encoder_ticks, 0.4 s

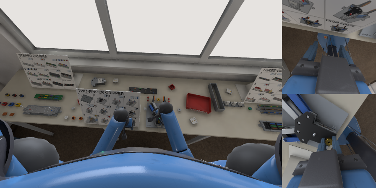R joints -17 -10 111 0 -101 74, 360 -128 77, 0 0 -100, -83 -56 0, 24. L joints -26 -16 121 0 -104 23, 305 108 101, 0 0 -100, -5 -100 0, 72. Torso joints 776. Base. Camera 98 2 886, 51 1 -86, 2 -100 0
1849,1936,3308,2047,899,2885,24,1754,1861,3423,2046,861,2310,72,776,0,0,2048

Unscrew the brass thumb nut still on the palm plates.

1848,1935,3310,2046,899,2269,16,1754,1861,3423,2046,861,2310,72,776,0,0,2048
